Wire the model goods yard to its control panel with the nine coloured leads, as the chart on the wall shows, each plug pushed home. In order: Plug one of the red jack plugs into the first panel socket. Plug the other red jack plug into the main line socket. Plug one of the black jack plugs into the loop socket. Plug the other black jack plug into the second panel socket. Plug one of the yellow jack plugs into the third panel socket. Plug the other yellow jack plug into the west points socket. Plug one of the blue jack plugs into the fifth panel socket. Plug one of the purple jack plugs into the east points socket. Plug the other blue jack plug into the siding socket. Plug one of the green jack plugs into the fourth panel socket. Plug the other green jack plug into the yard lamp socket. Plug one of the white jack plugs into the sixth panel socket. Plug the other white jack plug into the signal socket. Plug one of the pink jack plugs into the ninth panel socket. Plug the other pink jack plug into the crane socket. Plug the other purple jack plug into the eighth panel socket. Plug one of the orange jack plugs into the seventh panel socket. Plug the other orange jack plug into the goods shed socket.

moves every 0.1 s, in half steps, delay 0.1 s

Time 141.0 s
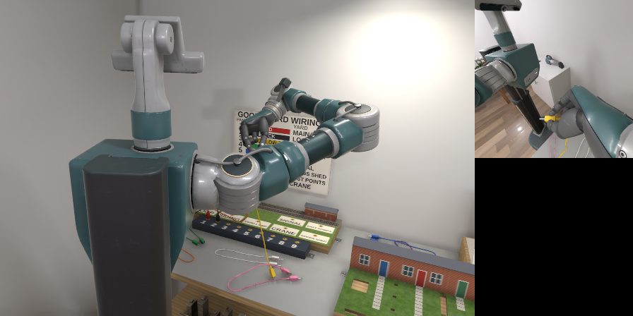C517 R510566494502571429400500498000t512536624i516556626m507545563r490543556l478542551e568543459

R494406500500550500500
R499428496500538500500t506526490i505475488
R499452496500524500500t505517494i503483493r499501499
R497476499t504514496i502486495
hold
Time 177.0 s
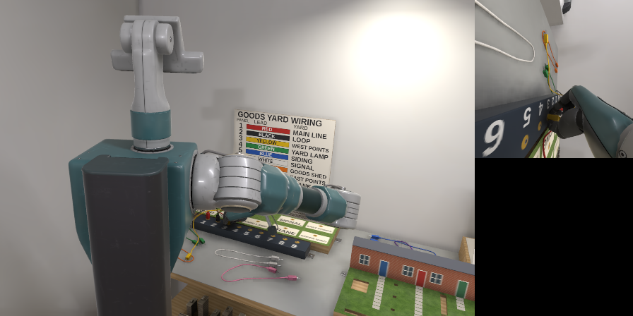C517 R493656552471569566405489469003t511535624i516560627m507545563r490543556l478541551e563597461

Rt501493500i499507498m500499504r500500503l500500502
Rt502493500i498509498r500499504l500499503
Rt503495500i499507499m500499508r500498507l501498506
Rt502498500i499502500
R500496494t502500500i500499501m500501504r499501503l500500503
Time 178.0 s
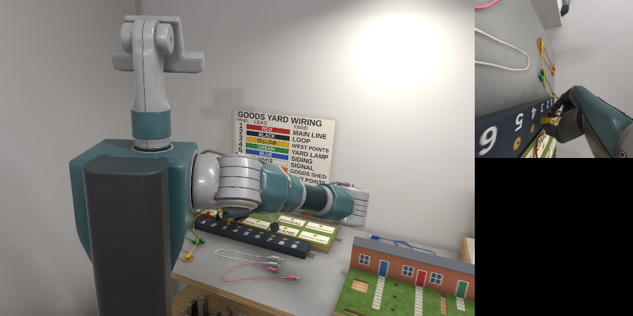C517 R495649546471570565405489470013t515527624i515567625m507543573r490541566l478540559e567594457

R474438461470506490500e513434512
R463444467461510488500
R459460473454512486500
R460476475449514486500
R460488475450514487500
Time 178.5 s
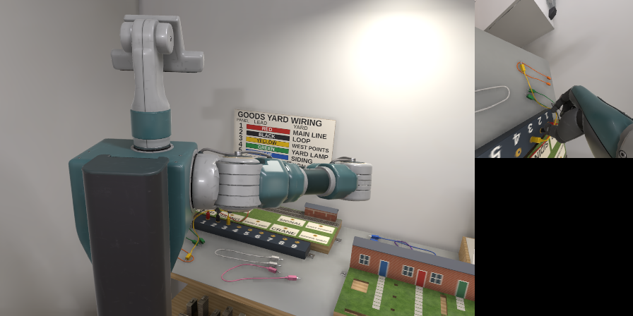C517 R488637537484590540402492481013t515527624i515567625m506543574r490540566l478540559e569578462

R461494477451514489500
R461498479450514492500e462482551
R460498479448514495500
R460498479448514495500
R461498479449514496500
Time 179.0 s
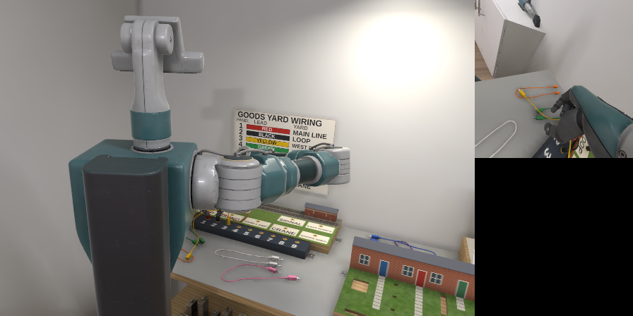C517 R478636529495600496400494497013t515527624i515567625m506543574r490540566l478540559e559573475

R463500478450514498500
R463506478450516498500
R461520479451516500500e460520529
R462540480451516502500
R467558481454514503500
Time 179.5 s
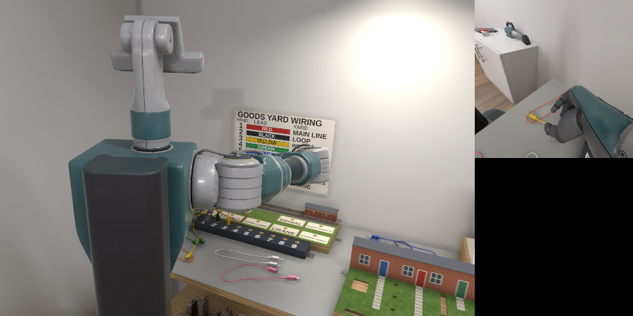C517 R468639522492587452401498513013t515527624i515567625m506543574r490540566l478540559e549576485

R471568481461512505500
R478560483474510504500
R487542488486506501500
R493522494
hold
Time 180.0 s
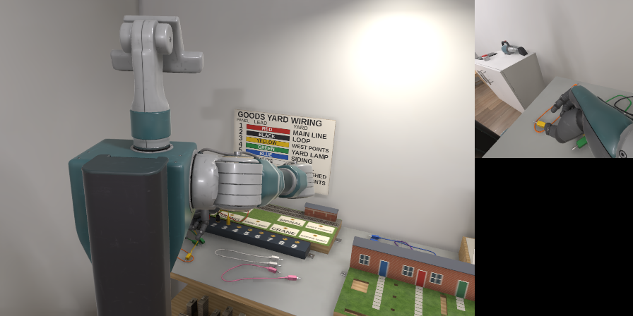C517 R463652518485571431402500522013t515527624i515567625m506543574r490540566l478540559e540590488

R497502499500500500500
hold
hold
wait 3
R500498500
hold
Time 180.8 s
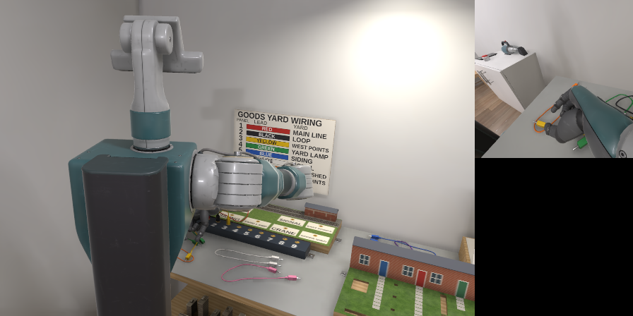C517 R462653518485571431402500522013t515527624i515567625m506543574r490540566l478540559e539591488

hold
R499500496
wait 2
R497506488
R496514478500502500500e509502494
R493526466500504500500
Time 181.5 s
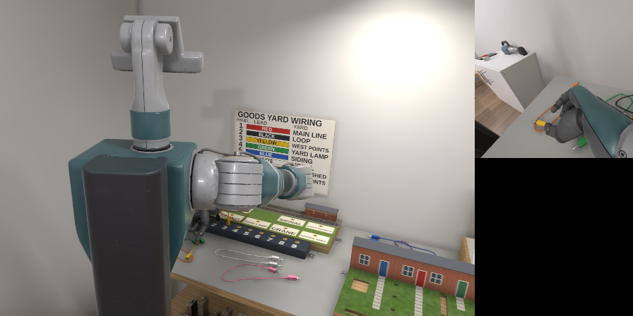C517 R463653517485571431402500522013t515527624i515567625m506543574r490540566l478540559e539591487

R491534461500504500500
R492538464500504500500
R495532476
R496520489
R497512497
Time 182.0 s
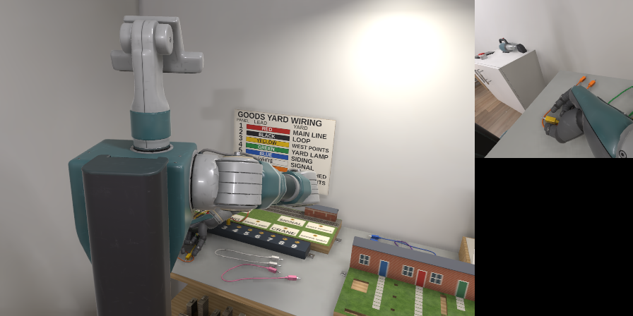C517 R461662509482570431403500525013t515527624i515567625m506543574r490540566l478540559e542595484

hold
hold
Rl500499501
Rt499500500
Rt500503500i500497500
Rt499505500i500495500
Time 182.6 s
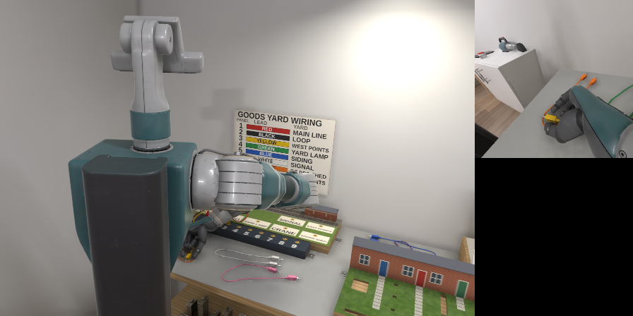C517 R461664509482571431403500525013t515527624i515567625m506543574r490540566l478539560e542596484

R497502499i500495500
Rt499505500i500495500
Rt500505500i501495500
Rt499505500i500495500
Rt499506500i501494500
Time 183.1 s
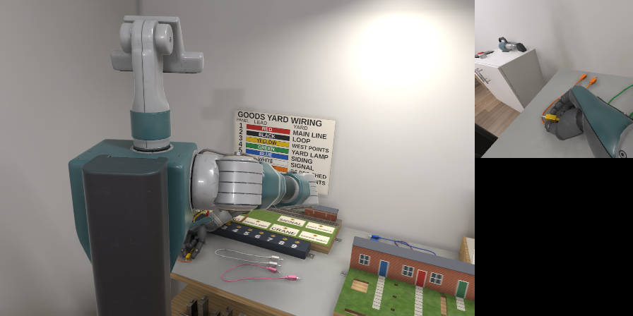C517 R461664509482571431403500525004t516532625i516560626m506543574r490540566l478539560e542596484

Ri500499500
Rt500511497i502490497m500500499r500500499l501501499
Rt500520493i503481493m501500497r500500497l501500497
Rt501525490i504475490l501500497
Rm500500497r500500497l501500497
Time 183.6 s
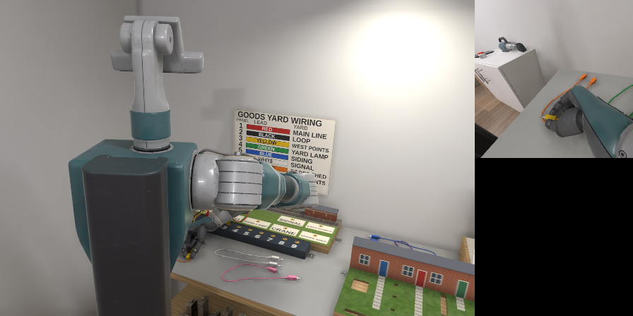C517 R461664509482571431403500525000t517535625i516557626m506543573r490540565l479539559e542596484

Rm500500497r500500497l501500497
R499500496t501525490m500500497r500500497
Ri503476489m500500497r500500497l500500498
hold
Rm500500497r500501497l500500498
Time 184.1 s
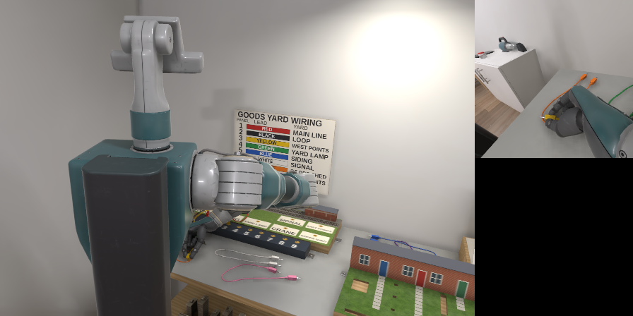C517 R461664509482571431403500525000t516536625i517557626m506543568r490540560l479539555e542596484

R499490498
R500478500504502499500m500500497l500501498
R501456508509502496500t501518494i502482493m500501498r499501498e518464502
R502436516517502495500t501513496i501487496m500501498e523448504
R505418530528504493500r500501499l500501499e532436498
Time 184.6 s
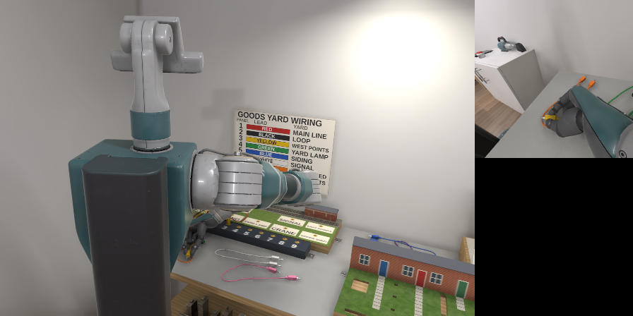C517 R461659510483573434403500525000t516536625i517557626m506544564r490541557l479540552e544592484

R508412538535506491500m500501499r500502499e535428495
R508412548539508489500l500501499
R507420557540508486500
R510442569542508486500l500501500
R514466578542508486500e495456509
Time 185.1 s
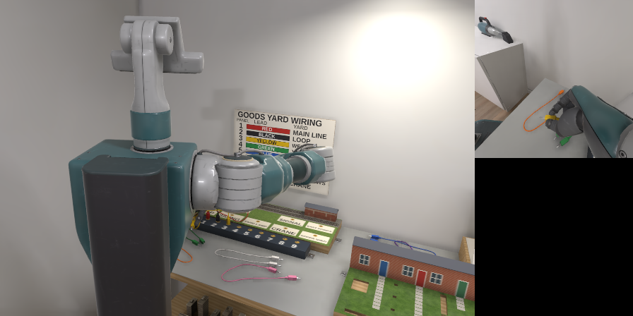C517 R464638523487591461405500531001t516536625i516557627m506545563r490543556l478541551e551574483

R515484588539506485500t501514495i502485494
R513492594541506484500
R515498597541508484500t501517495i503484494
R516498601541508484500t501519493i503482493e473484519
R516500601543508483500t502522492i503480492e468486523
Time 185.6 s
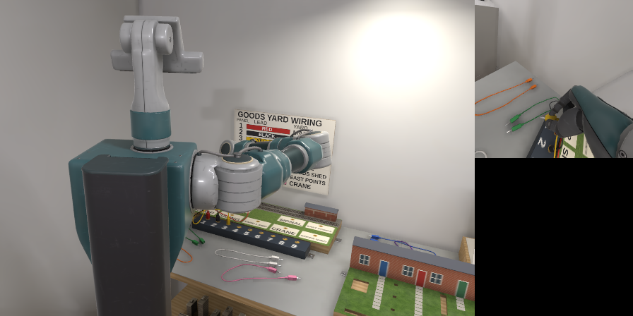C517 R469634549499600497407500537001t515535625i516557626m506545563r490543556l478542551e548566486

R515502599542508481500t502523491i503478491e468490521
R515504597540508482500t503525490i505476489e462494524
R514502600540508482500e455494526
R515504597541508479500
R513508594541508478500
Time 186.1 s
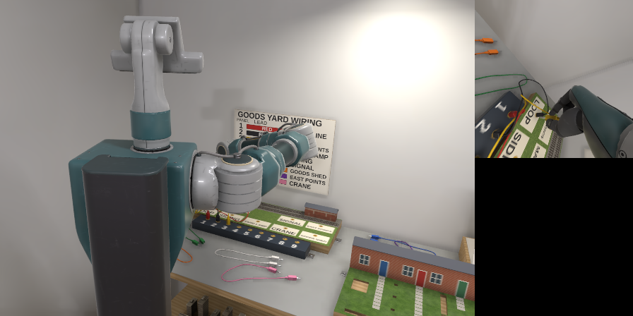C517 R474634578516593533410500544000t515536625i516557626m506545563r490543556l478542551e538562493

R513526583539506478500
R510542569536506482500
R507556545527504487500
R503558525518504491500
R504544509510502494500
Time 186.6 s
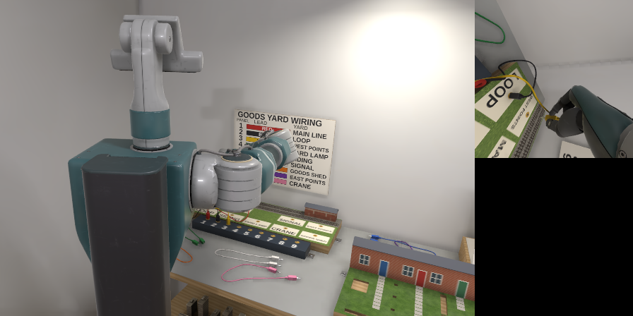C517 R478641599532575558413500549000t515536625i516557626m506545563r490543556l478542551e526571498

R500526500
R499510498t502521492i504479491
R499504496502500499500t501515495i502485495
Rt501513496i502487496
hold
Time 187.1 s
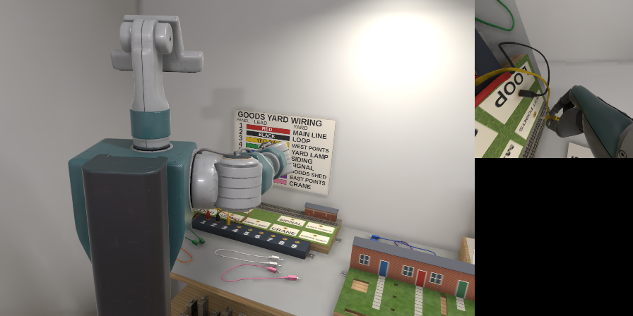C517 R479647601535571562413500549000t515536625i516557626m506545563r490543556l478542551e524578497

hold
hold
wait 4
R496498495t502516495i503484494
Ri503483494
hold
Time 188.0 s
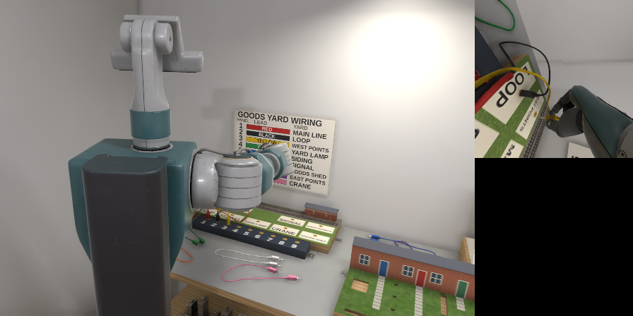C517 R479647601535571562413500549001t515536625i516557626m506545563r490543556l478542551e525579497

hold
hold
R496508495506500509500
R495516493509500518500t501515495i502485494
R498516494508502514500t501516495i502484494
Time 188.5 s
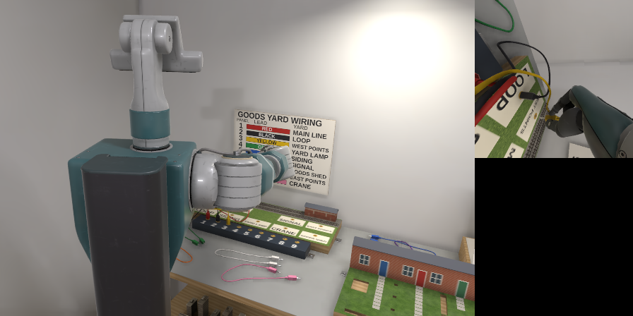C517 R478649601532571563413495549001t515535625i516557626m506545563r490543556l478542551e526580497

R500508500t501514495i502486495
R498506501
R497504499
R500502500t501514496
R501500502
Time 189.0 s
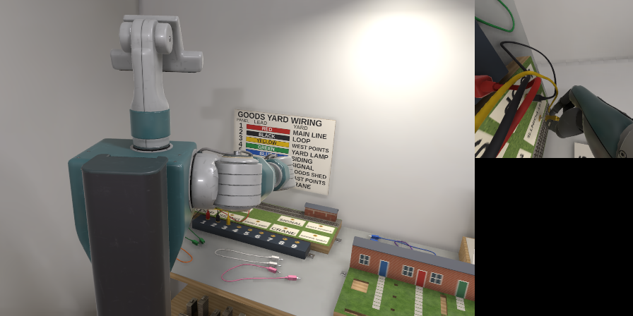C517 R478651601529570565414490550001t514535625i516557626m506545563r490543556l478542551e527587495

R499500503
R498500501
R499502496
R497504493
R497504493
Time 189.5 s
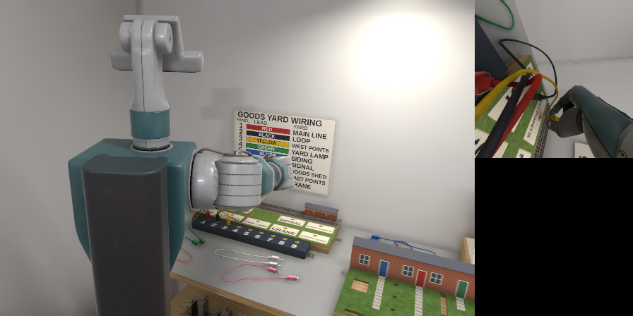C517 R478651601529570565414490550001t514535625i516557626m506545563r490543556l478542551e526587495

Rt502514496i502487496
hold
hold
R502506495t502514496i502485495
R504512494
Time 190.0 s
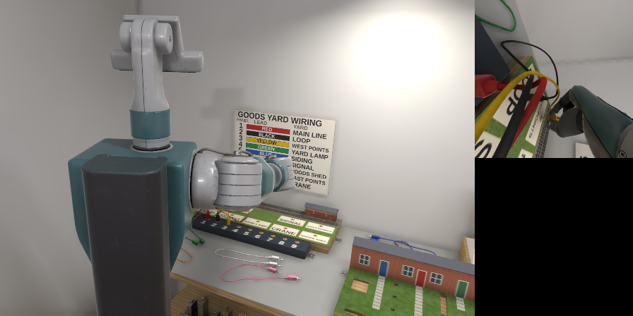C517 R478652601529570565414490550001t514536625i516557627m506545563r490543556l478542551e527587494

R504516494t502516495i503484494
R505518496t502518494i503481493
R503520497t503520493i504479492
R503524497t503522492i504477491
Rt504524491i504474489
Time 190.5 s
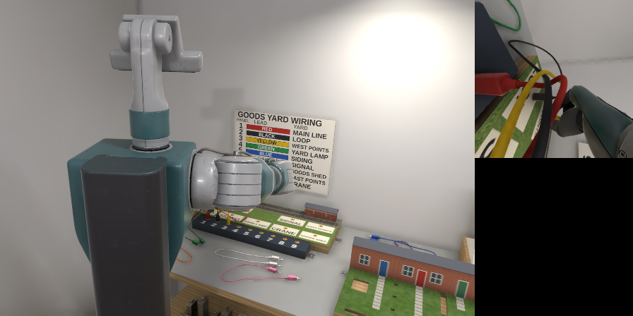C517 R479654600529570565414489550000t512537625i519558627m506545563r490543556l478542551e527590494

Rt506525489i501472487
hold
R504512499
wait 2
R504506499t507522491i503476489m500500501r500500501
R504502499497498497500t506510497i501489495m500499505r500499504l501498502
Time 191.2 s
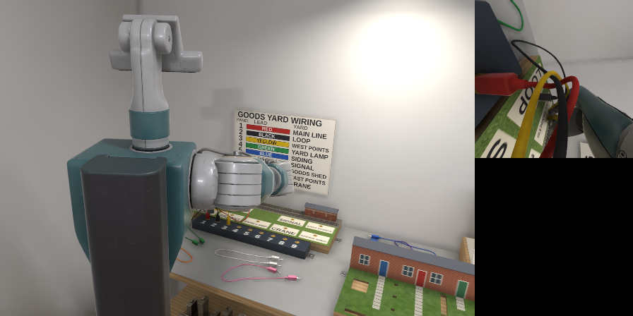C517 R479655600529570565414489549000t510538624i517557627m506545563r490543556l478542551e526591494

R503498501495492493500t505495500i499504498m500498509r500498508l501499505
R501492504496486489500t504490500i498509499m500497507r500499506l501498505
R500488504495484487500t504490500i498509499m500500506
R500482504496484489500i498508500m500500502r500500502
R500486500497490493500t501498500i499505500m500500502r500500502l500500502
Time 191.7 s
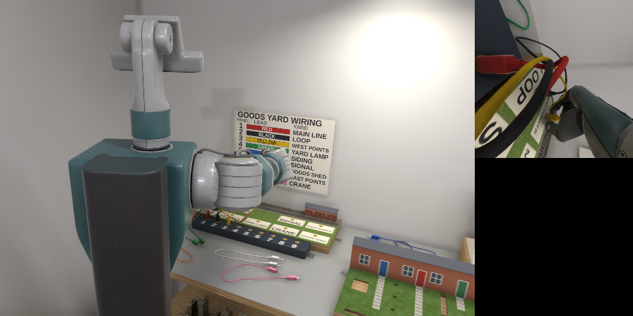C517 R479654602528571565409497542009t515529624i515564625m507543572r490541563l479540556e523581497

R501492497i499504500m500500502l500500502
Ri500500501r500500502
Ri500498500r500499501l500500502
Rr500499501
Ri500497500
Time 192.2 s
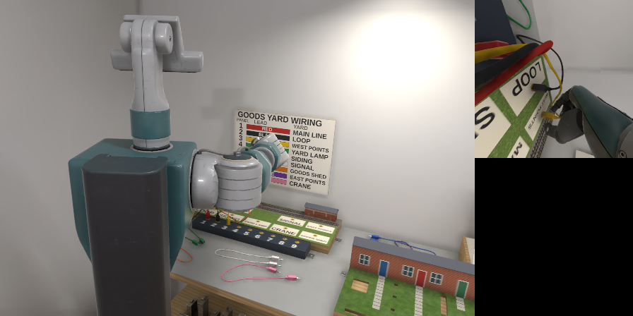C517 R480653602527571566407500538014t515527624i515568626m507543574r490541566l479539559e520574499

R495500493i500499500
hold
hold
R498498494
hold
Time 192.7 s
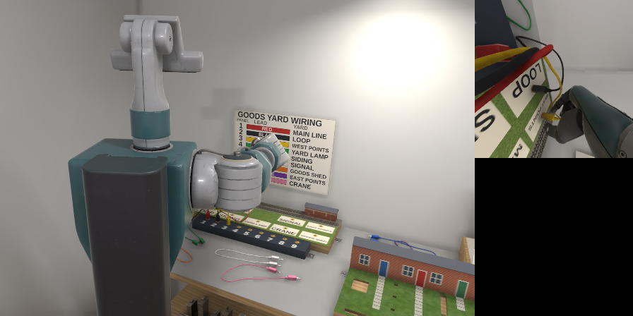C517 R479653602527571566407500538013t515527624i515566625m507543575r490540566l478540560e520574499

hold
hold
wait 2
Rt499504500i500496500
hold
Rt500504500i501496500
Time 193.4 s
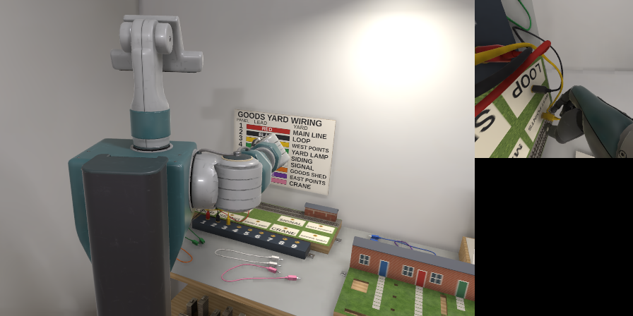C517 R479653602527571566407500538012t515528624i515566625m507543575r490540566l478540560e520574499

Rt500504500i500495500
Ri500496500
Rt500503500i500495500
Rt500504500i501494500
Rt500499500i501493500
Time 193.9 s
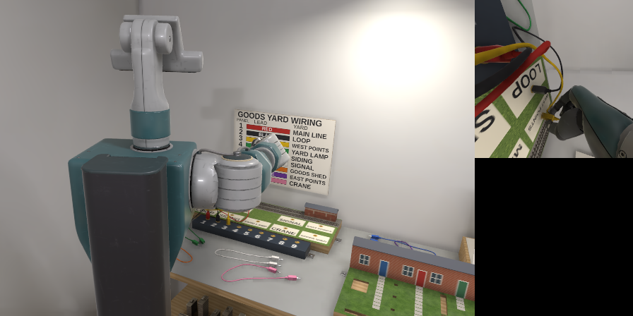C517 R479653602527571566407500538004t515533624i515561626m507543575r490540566l478540560e520574499

Ri501492499
Ri501490498
Rt500502499i501493498
Rt501508498i502489496m500500499r500500499l500500499
Rt501516495i503482493m500500497r500500497l500500497
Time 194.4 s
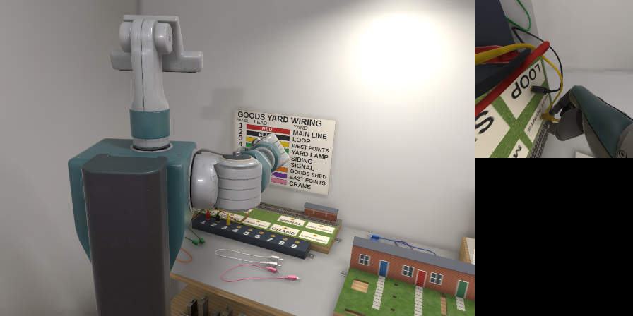C517 R479653602527571566407500538004t515531624i516557627m507543575r490540566l478540560e520574499

Rt502523492i505475489l501500497
Rm500500497r500500497
Rm500500497r500500497l501501498
Rm500500497r500500497l501500498
Rm500500497r500500497l500500498
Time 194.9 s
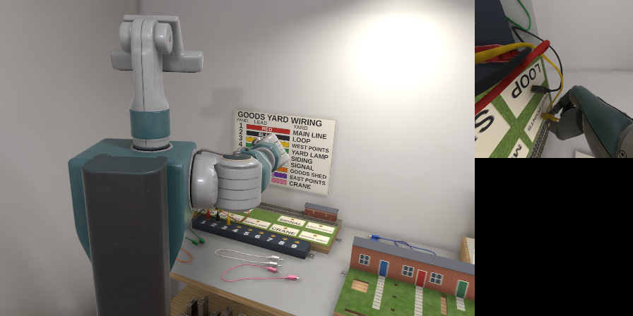C517 R479653602527570566407500538000t516535624i516556626m507543571r490540562l479540556e520574499

Rm500500497r500500497l500500498
hold
Rm500500497r500501497l500501498
R500502494t502522491i505474488m500500497l500501498
R500508494
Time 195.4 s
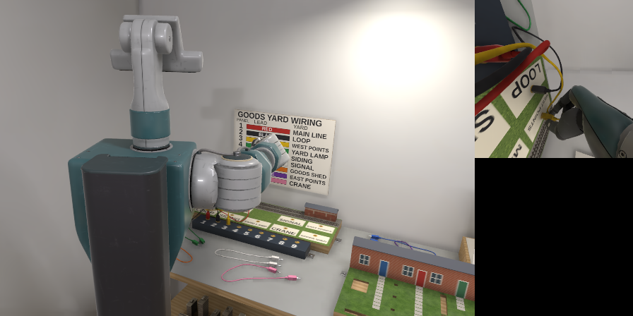C517 R479653602527571566407500538000t516535624i516556626m507544566r490541558l479541553e520574499

R502512493m500501498r499501499l500501499
R502514493
R502518493
R500520494i505473488r500502499
R502520493
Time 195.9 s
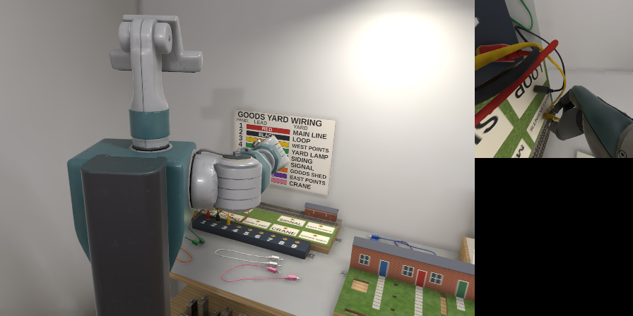C517 R479654602527570566407500538000t514536623i516557626m507545563r490542556l478542551e520576499

hold
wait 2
R500512494t504518493i505475489r500500501
R500508494t502508498i502488495m500500503r500499502l501499503
R500506496t502496500i500503498m500497506r500498505l501497505
Rt501491501i499509499m500499506r500498508l500498504
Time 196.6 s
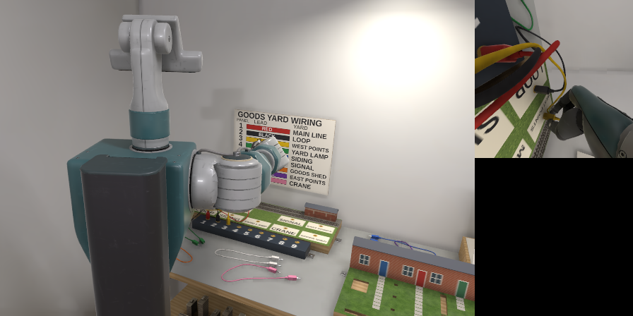C517 R479654602527570566407500538000t514536623i516557626m507545564r490543557l478542552e520576499

Rt501490501i499509499
Rt500493501i499507499m500500502r500499505l500500502
Rt500498501i500503500m499500502r500500502
Ri500500501m499500502
Rt500501500i500498501m500500502l500500502
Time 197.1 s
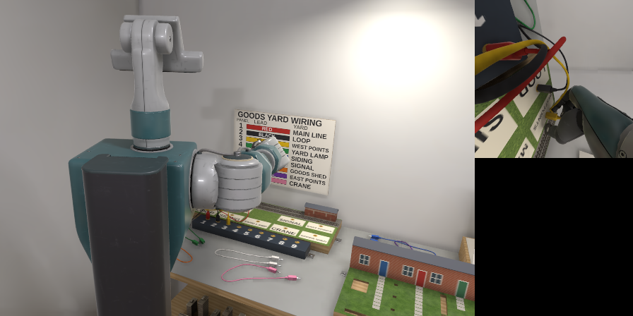C517 R480655602527571565407500538014t515526624i515568625m507543571r490540566l478539557e520576499

Rm500500502
R496496491m500500502
R493488483l501500501
R492476473m500501501
R488462464498502501500
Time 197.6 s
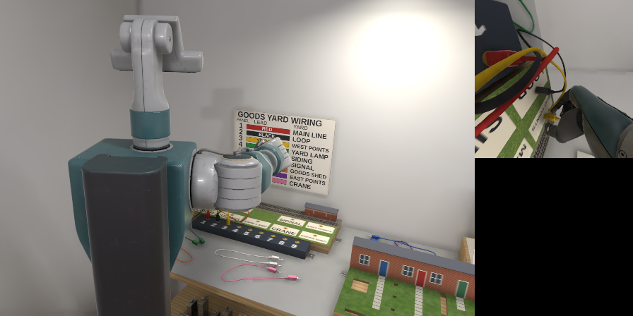C517 R479653600527571566407500538012t515527624i515567626m506543573r490541566l479539559e522576498

R497448458496506501500
R512438459494512502500e547458484
R537440462493518505500e548452481
R561450465490526506500e551456476
R581468466488530507500
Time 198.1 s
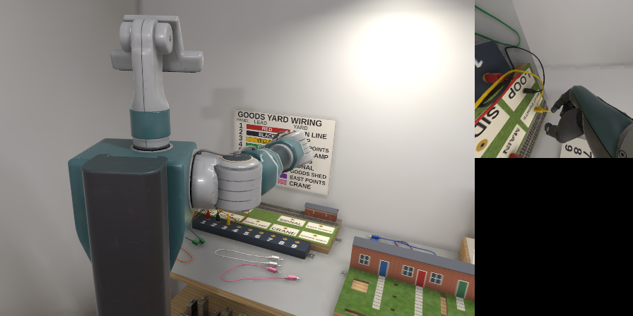C517 R484639590532574559412499548013t515527624i515567626m506544574r490541566l479539559e536569494

R589484465486530508500
R593492463488528509500
R596498465488530509500
R598500464488530509500e547490460
R598498464488530509500e544488459
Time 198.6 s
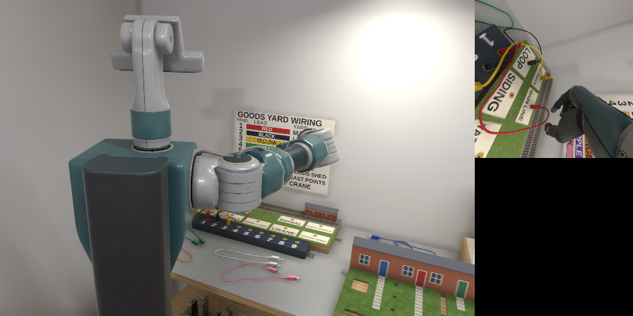C517 R510636581539583540429499570013t515527624i515567626m506544574r490541566l479539559e551564483

R597496462491530510500e543490457
R597498462492530512500
R597496462492530512500
R597496462492530512500
R597494462492530512500
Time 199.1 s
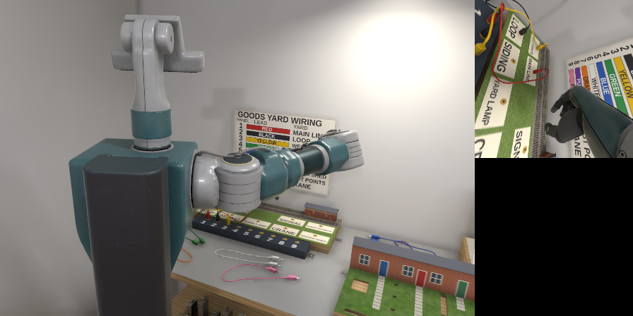C517 R537636570539590522451500587013t515527624i515567626m506544574r490541566l479539559e564562471

R599496463494530513500e530498456
R601498462494530513500e527498455
R602500460494530513500e526504456
R602500460496530512500e523502454
R603496462499530513500
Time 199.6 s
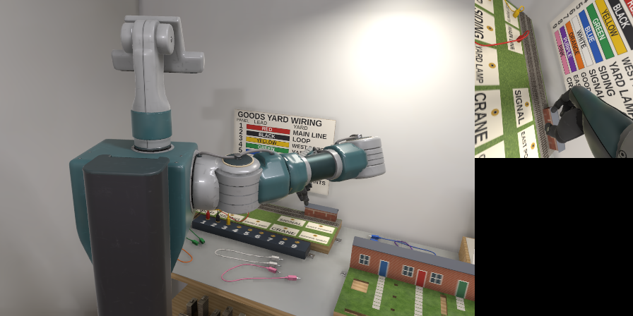C517 R564636560531595507477500597013t515527624i515567626m506544574r490541566l479539559e572562458

R599498461499530513500
R596500460499530513500
R595500463499528513500
R598500464500528515500
R600498465501530514500
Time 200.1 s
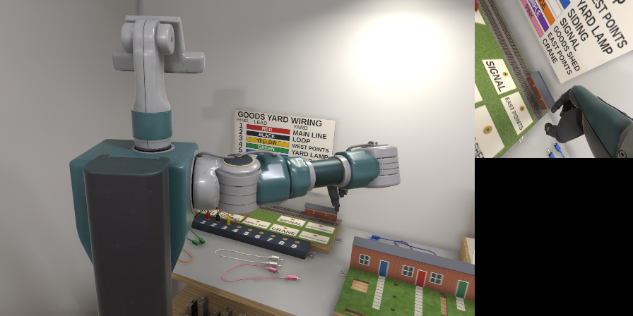C517 R591636550519598499504500600013t515527624i515567626m506544574r490541566l479539559e577564447

R602498464503530512500e505506490
R599502463503530512500e501506497
R590516462503530514500e498512505
R573532467504528511500
R553546475504522509500
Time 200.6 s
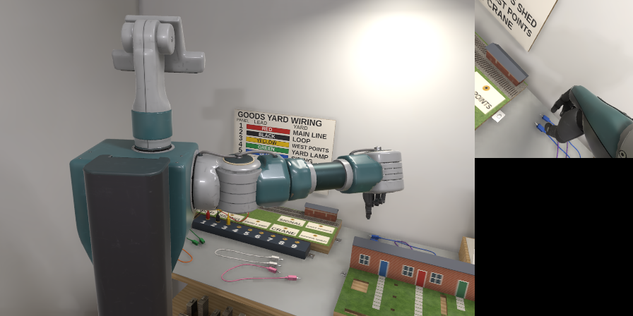C517 R617639540505600498532500595013t515527624i515567626m506544574r490541566l479539559e578566444

R530548484503516507500
R513538490503510503500
R502520495
R499506496
R497498497
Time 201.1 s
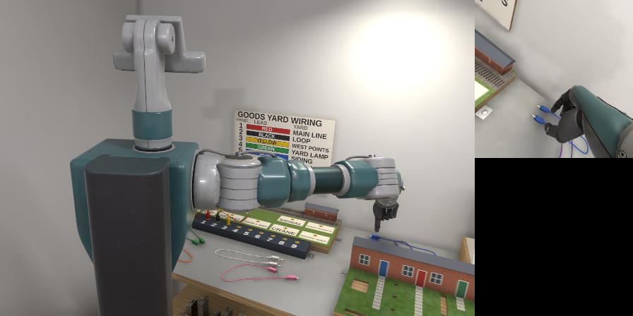C517 R624649538500600500541500591013t515527624i515567626m506544574r490541566l479539559e577571447

R495496498500502500500
hold
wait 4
R496494500
hold
hold
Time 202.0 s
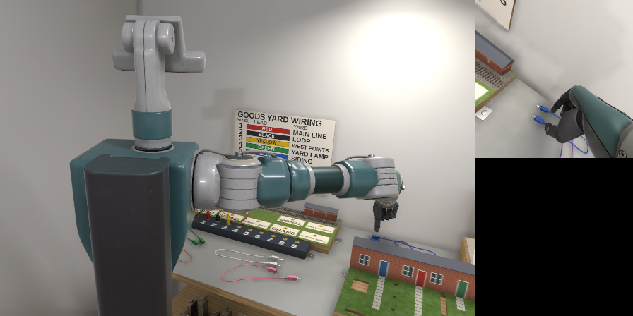C517 R624649538500600500542500591013t515527624i515567626m506544574r490541566l479539559e577571448

hold
R497508497
R496522500
R497538503500504500500
R498550505
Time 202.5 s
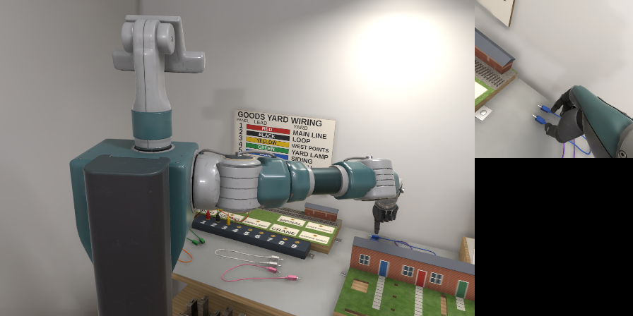C517 R624652539500600500542500591013t515527624i515567626m506544574r490541566l479539559e576573449

R497548503500504500500
R496536500
R497520497
R496510495
hold
